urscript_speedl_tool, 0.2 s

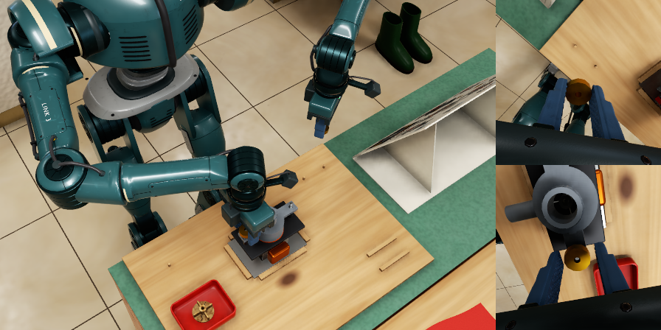R 0 970 540, 0 100 0, 58 0 -81, 37. L 164 937 776, 0 100 0, -40 0 -92, 27. Base. Camera 1103, 0 81 58, 100 0 0

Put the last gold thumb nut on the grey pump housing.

speedl(in_tool([0.000, 0.000, 0.001, 0.00, 0.00, -2.04]), a=5) # right
rq_move(169) # right
speedl(in_tool([0.000, 0.000, 0.000, 0.00, 0.00, 0.00]), a=5) # left
rq_move(216) # left
set_base([0.000, 0.000, 0.00])
